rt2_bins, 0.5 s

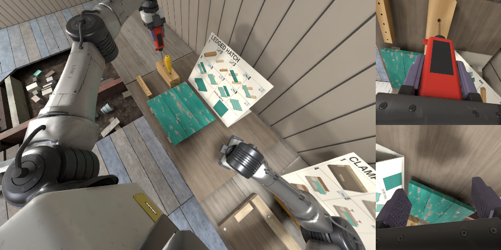R 384 -22 192, 28 17 -94, -92 -22 -31, 94. L 606 597 285, -3 -10 -99, 96 -27 0, 42. Base. Head 41 68. Camera 203 37 707, 28 25 -93, 66 -75 0

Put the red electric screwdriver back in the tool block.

0 128 128 128 128 128 128 0 128 129 96 128 128 128 172 128 128 128 128 128
